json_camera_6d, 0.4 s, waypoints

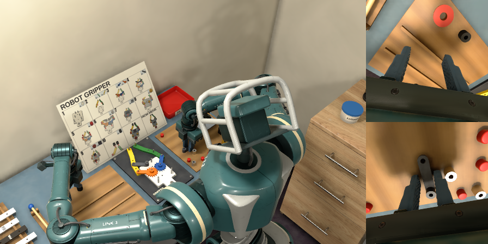R 21 102 1826, -3 71 70, 68 53 -50, 23. L -389 244 1540, -3 71 71, 30 -67 68, 52. Base. Camera 1386, 3 -70 -71
{"right": {"position": [0.021, 0.102, 1.826], "rotation": [0.731, -0.462, 0.502, 0.681, 0.531, -0.504], "gripper": 0.023}, "left": {"position": [-0.389, 0.244, 1.540], "rotation": [-0.954, -0.232, 0.188, 0.297, -0.668, 0.683], "gripper": 0.052}, "base": [0.000, 0.000, 0.000]}

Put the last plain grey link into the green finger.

{"right": {"position": [0.023, 0.103, 1.826], "rotation": [0.732, -0.462, 0.502, 0.681, 0.532, -0.503], "gripper": 0.008}, "left": {"position": [-0.389, 0.244, 1.540], "rotation": [-0.955, -0.231, 0.188, 0.296, -0.668, 0.683], "gripper": 0.052}, "base": [0.000, 0.000, 0.000]}
